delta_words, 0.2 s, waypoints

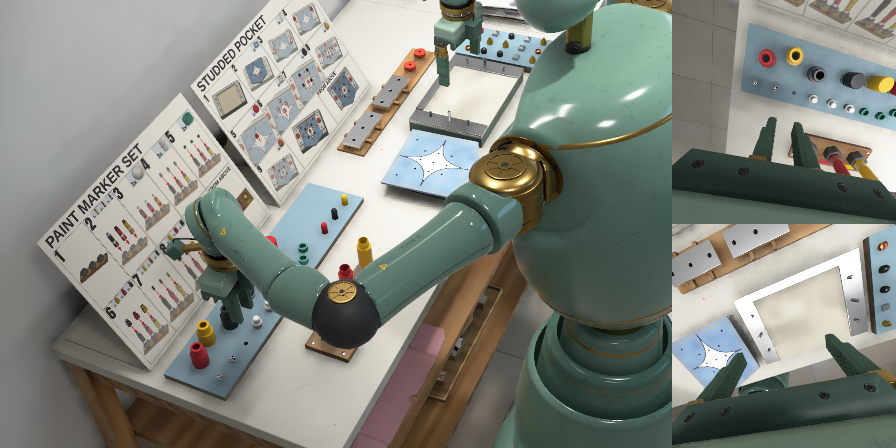R 112 1236 1710, 0 100 0, 58 0 81, 110. L -298 1247 1106, 1 100 0, 43 -1 90, 22. Base. Camera 1379, -8 69 72, 99 11 0

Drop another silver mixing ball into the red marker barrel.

R right 0 L left 28 down 32 near 8 tipleft 1 B500500500
